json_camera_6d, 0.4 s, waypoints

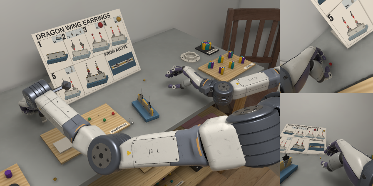R 125 -52 1139, -81 25 54, -19 -97 16, 30, tips 15 25 124, 21 69 125, 4 69 125, -12 70 122, -27 72 109. L -374 88 1036, -5 76 65, 63 54 -57, 14, tips 17 -27 106, 18 -67 108, 6 -44 74, -10 -41 66, -22 -39 60. Base. Camera 715, 0 -80 -60
{"right": {"position": [0.125, -0.052, 1.139], "rotation": [-0.557, -0.026, -0.830, -0.190, -0.969, 0.159], "gripper": 0.030, "thumb": [0.015, 0.025, 0.124], "index": [0.021, 0.069, 0.125], "middle": [0.004, 0.069, 0.125], "ring": [-0.012, 0.070, 0.122], "little": [-0.027, 0.072, 0.109]}, "left": {"position": [-0.374, 0.088, 1.036], "rotation": [0.778, -0.378, 0.502, 0.626, 0.535, -0.567], "gripper": 0.014, "thumb": [0.017, -0.027, 0.106], "index": [0.018, -0.067, 0.108], "middle": [0.006, -0.044, 0.074], "ring": [-0.010, -0.041, 0.066], "little": [-0.022, -0.039, 0.060]}, "base": [0.000, 0.000, 0.000]}

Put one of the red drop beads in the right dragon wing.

{"right": {"position": [0.125, -0.052, 1.139], "rotation": [-0.558, -0.026, -0.830, -0.190, -0.969, 0.159], "gripper": 0.030, "thumb": [0.015, 0.024, 0.124], "index": [0.021, 0.069, 0.125], "middle": [0.004, 0.069, 0.125], "ring": [-0.012, 0.071, 0.122], "little": [-0.027, 0.072, 0.109]}, "left": {"position": [-0.373, 0.102, 1.052], "rotation": [0.778, -0.378, 0.502, 0.626, 0.535, -0.567], "gripper": 0.004, "thumb": [0.018, -0.033, 0.106], "index": [0.019, -0.056, 0.108], "middle": [0.006, -0.044, 0.073], "ring": [-0.010, -0.041, 0.066], "little": [-0.021, -0.039, 0.060]}, "base": [0.000, 0.000, 0.000]}
